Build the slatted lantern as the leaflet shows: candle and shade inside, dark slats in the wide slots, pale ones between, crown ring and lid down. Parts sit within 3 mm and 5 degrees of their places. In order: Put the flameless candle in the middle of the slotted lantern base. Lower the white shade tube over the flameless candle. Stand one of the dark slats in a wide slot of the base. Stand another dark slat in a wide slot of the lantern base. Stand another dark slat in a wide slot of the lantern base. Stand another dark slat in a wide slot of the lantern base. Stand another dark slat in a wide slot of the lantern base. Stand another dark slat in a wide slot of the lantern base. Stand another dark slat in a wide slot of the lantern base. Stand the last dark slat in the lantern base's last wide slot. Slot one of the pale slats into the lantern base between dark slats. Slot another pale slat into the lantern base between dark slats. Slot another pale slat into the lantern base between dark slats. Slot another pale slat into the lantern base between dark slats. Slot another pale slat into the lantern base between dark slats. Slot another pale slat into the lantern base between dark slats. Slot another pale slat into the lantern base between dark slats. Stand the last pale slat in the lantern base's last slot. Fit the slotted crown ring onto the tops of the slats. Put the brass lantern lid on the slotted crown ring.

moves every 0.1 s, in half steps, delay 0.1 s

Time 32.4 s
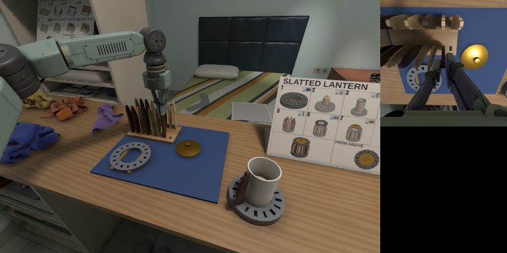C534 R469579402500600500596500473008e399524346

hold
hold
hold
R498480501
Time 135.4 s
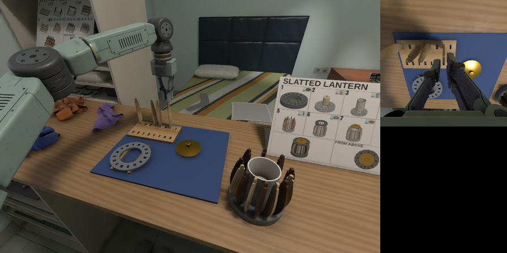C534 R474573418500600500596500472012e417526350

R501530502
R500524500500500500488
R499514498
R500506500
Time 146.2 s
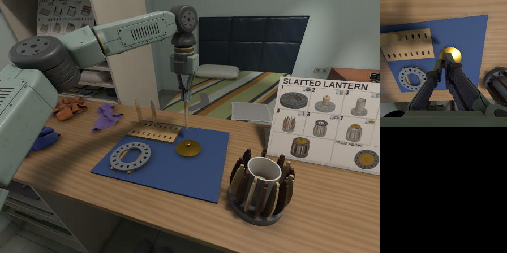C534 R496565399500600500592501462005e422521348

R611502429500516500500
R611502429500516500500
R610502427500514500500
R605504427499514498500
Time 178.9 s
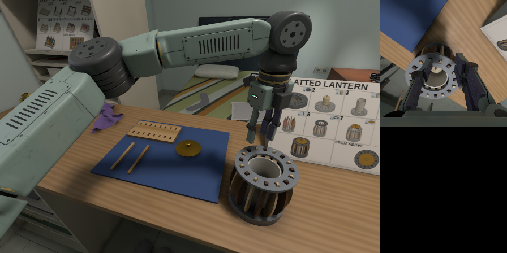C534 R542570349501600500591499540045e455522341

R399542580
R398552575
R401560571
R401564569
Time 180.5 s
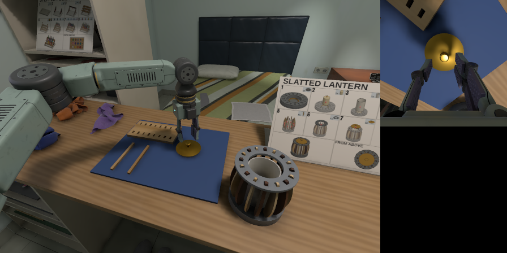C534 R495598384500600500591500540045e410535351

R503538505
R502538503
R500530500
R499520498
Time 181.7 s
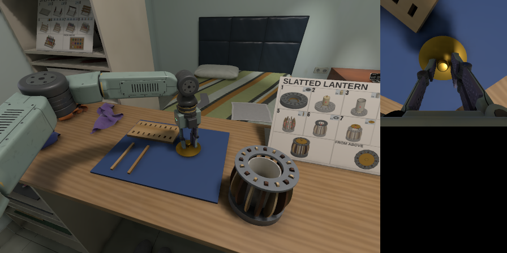C534 R495608384500600500591500540026e411540352

hold
hold
hold
hold
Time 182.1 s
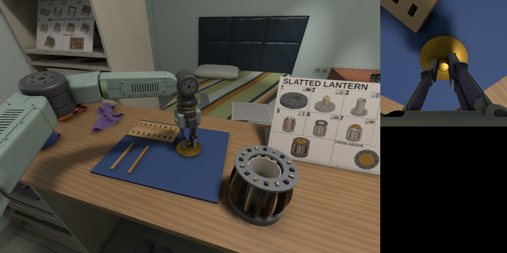C534 R495608384500600500591500540020e411540352

hold
R500478500
R502456496
R514430484e510472496
R526418470
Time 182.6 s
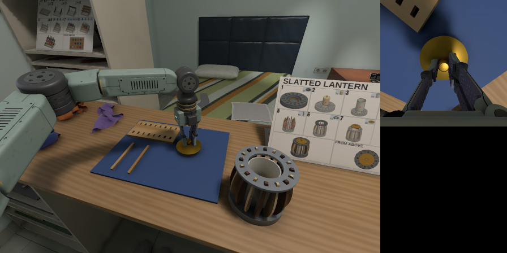C534 R496603384500600500591500540020e411538352

R544408454
R556408439
R563412430
R565416427
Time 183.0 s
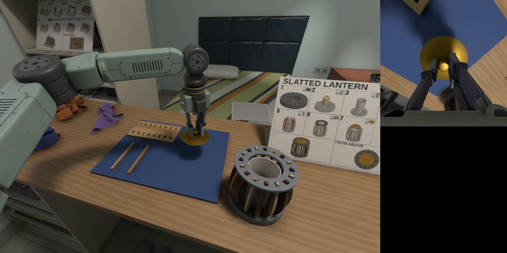C534 R504585375500600500591500540020e417529351

R570422423
R575432420
R579450415
R582466412
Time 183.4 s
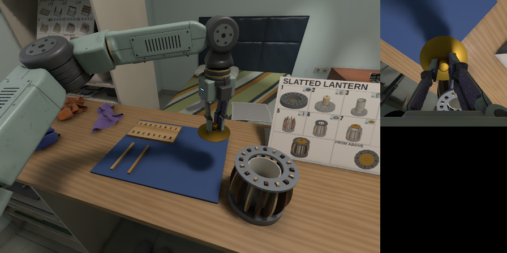C534 R518569359500600500591500540020e429520347

R584484408
R582500412
R575512420
R562514433
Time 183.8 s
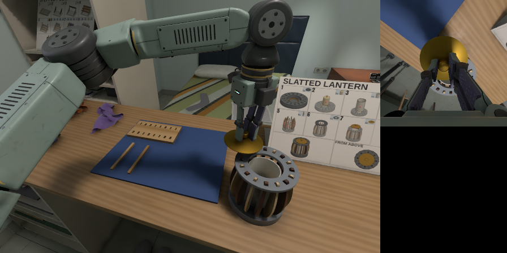C534 R535565340499600500591500540020e446517343

R545514451
R527510471
R513506487
R504502495
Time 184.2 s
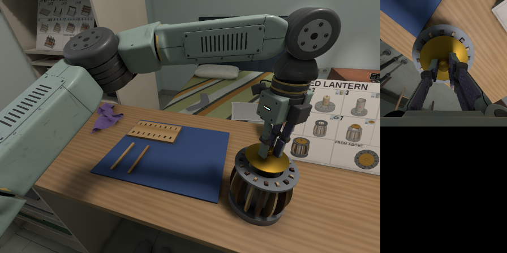C534 R546568330500600500591500540020e456518339

hold
hold
R497506499
R494514499e495512508
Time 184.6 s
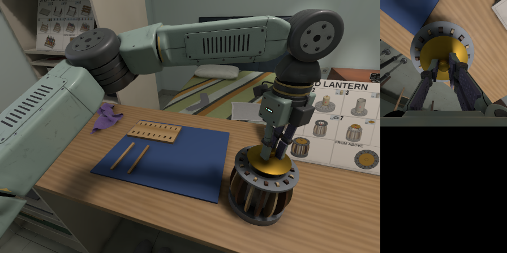C534 R546568329500600500591500540020e457518339

R496520498
R499520498
R500516500
R500512500
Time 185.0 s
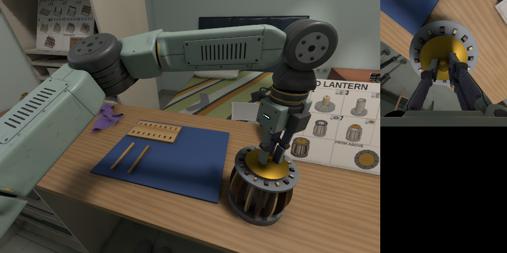C534 R545572329500600500591500540020e456520340

R498508501
hold
hold
R500504500500500500515
R500504500500500500514
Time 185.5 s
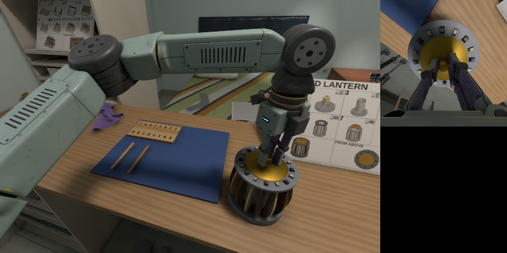C534 R545573329500600500591500540020e456521341

hold
hold
hold
hold
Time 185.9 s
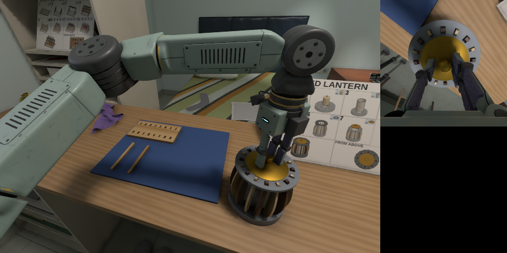C534 R545574329500600500591500540034e456521341

hold
hold
R500476500
R498448501
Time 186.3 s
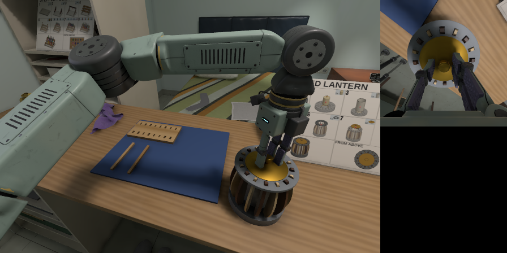C534 R545574329500600500591500540034e456521341

R490420504
R479408508
R465414515
R455430519
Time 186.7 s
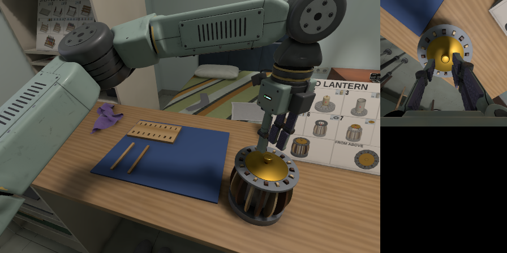C534 R543559330500600500591500540034e455514338

R461456517
R474482511
R487496506
hold
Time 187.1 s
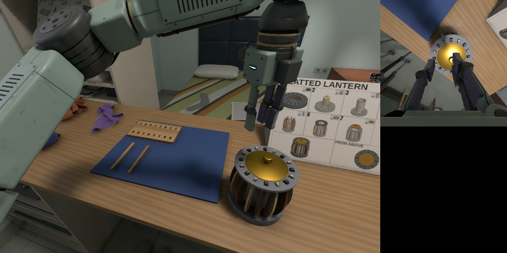C534 R535549333501600500591499540034e448510338

hold
hold
hold
hold
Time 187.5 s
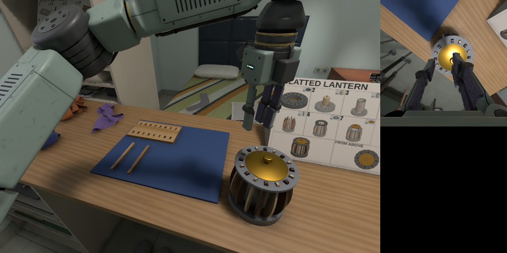C534 R535549333500600500591500540034e447510338

hold
hold
hold
hold
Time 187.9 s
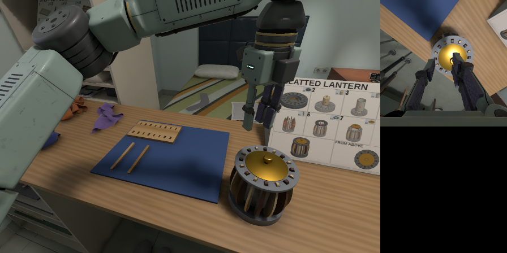C534 R535549333500600500591500540034e447510338

done
